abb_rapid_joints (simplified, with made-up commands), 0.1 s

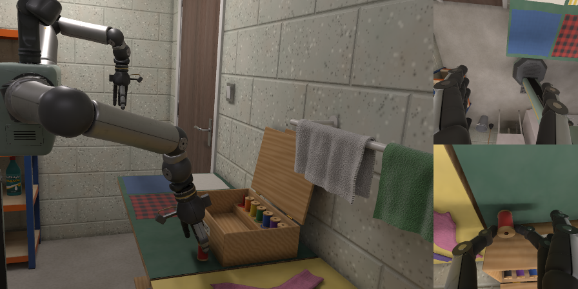R joints 105 77 -122 112 -56 -14 31, 514 -427 52, 35 0 -94, 1 100 0, 26, tips 0 -22 145, 23 83 143, 0 22 146, -23 83 143. L joints 6 136 5 120 -72 44 -142, 374 421 342, 0 0 -100, 0 -100 0, 126, tips 0 76 145, 23 -74 147, 0 -74 147, -23 -74 147. Torso joints 723. Base. Camera 205 -1332 527, 34 92 -20, 94 -33 6
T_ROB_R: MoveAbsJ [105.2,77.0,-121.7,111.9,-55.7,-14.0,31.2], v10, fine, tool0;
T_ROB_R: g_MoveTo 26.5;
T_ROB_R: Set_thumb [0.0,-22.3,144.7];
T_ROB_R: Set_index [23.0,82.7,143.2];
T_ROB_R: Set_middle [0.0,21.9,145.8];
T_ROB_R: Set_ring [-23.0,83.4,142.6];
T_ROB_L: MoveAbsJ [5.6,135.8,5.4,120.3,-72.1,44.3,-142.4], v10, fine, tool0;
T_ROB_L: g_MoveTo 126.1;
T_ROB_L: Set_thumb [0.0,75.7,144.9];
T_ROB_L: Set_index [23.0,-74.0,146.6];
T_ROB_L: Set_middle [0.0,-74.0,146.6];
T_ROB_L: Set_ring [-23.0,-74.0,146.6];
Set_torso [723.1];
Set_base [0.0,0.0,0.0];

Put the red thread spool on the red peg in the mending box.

T_ROB_R: MoveAbsJ [107.7,78.1,-119.4,113.3,-60.3,-12.7,32.4], v150, fine, tool0;
T_ROB_R: g_MoveTo 11.6;
T_ROB_R: Set_thumb [0.0,-14.7,142.3];
T_ROB_R: Set_index [23.0,80.0,144.0];
T_ROB_R: Set_middle [0.0,10.3,142.6];
T_ROB_R: Set_ring [-23.0,79.7,144.0];
Set_base [0.0,-0.2,0.0];
